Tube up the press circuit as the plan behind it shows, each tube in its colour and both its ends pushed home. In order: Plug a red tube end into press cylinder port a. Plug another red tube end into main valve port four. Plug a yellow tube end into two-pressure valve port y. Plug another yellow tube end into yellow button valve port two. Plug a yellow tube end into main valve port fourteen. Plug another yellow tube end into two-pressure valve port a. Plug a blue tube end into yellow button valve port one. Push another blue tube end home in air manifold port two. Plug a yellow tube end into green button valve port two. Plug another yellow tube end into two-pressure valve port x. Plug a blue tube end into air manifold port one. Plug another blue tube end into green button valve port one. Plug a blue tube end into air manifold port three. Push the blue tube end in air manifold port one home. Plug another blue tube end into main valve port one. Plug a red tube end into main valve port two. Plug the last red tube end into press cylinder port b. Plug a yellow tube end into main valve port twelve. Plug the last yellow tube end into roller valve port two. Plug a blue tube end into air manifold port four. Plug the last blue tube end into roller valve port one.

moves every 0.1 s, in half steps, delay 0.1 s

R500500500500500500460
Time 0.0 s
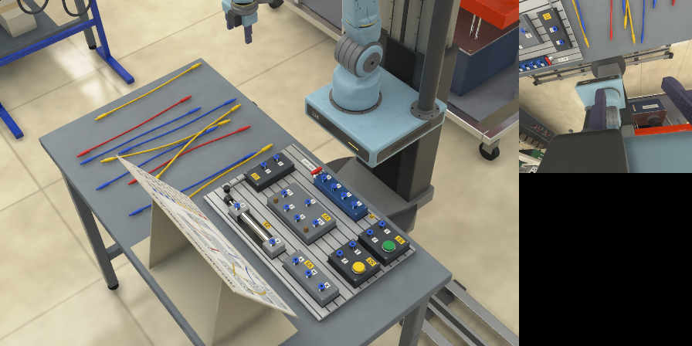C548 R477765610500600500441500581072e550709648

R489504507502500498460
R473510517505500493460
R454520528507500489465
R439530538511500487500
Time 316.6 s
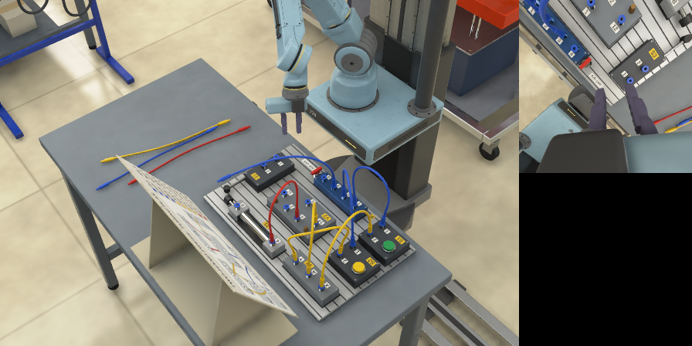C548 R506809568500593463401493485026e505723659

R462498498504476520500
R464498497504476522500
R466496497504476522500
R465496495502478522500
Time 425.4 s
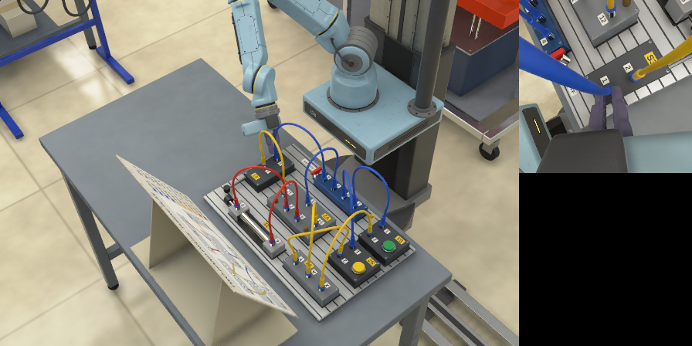C548 R494830571520576438405500469008e480744669

R500518498
R500514498
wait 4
R500508498
R500504500
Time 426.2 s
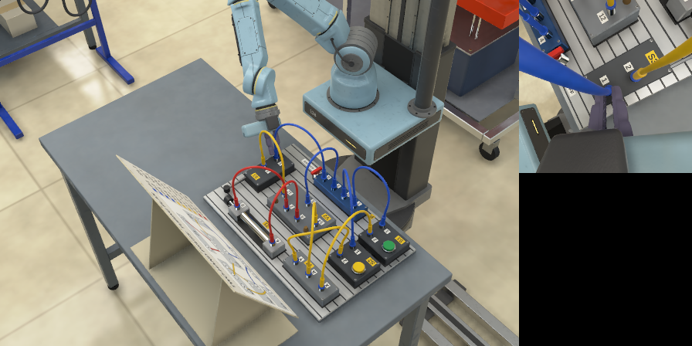C548 R494831571520576438405499469008e480744668

R500500500
R500498500
hold
hold
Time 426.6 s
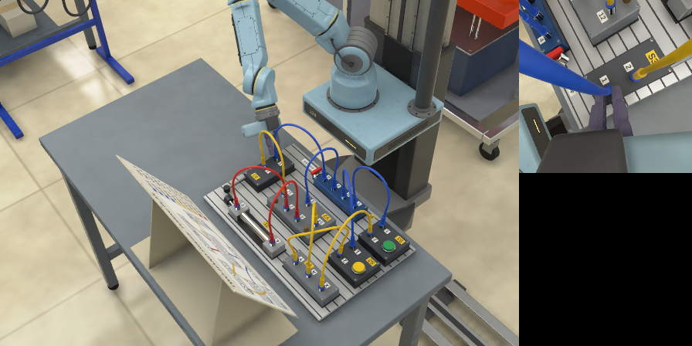C548 R494831571520577439405500469008e481744668

hold
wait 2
R500498500500500500514
R500498500500500500509
hold
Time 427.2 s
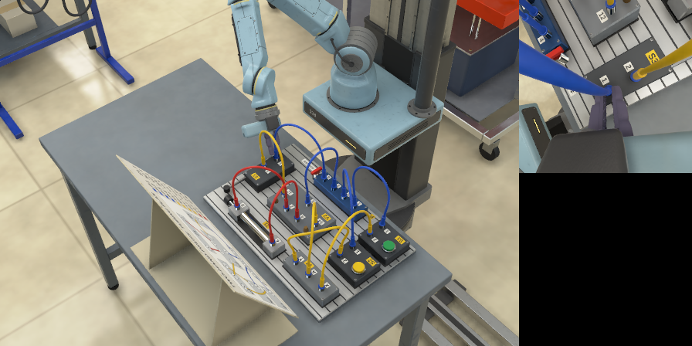C548 R494831571520577439405500469016e481743668

hold
R499492506
R498478518
R495462533502500502500
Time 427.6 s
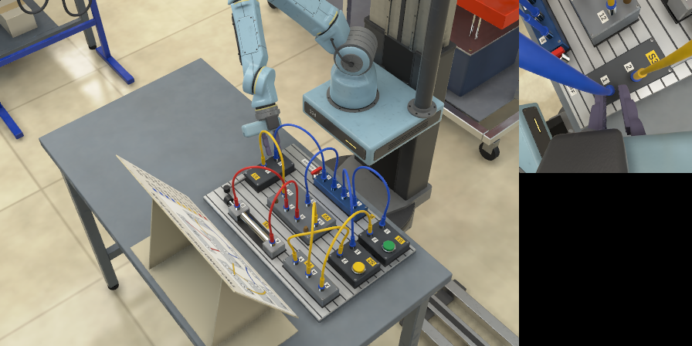C548 R494831571520577439405500469017e481743669

R488448543504502502500
R478440548510504501500
R467440551514504503500
R464446550518504504500
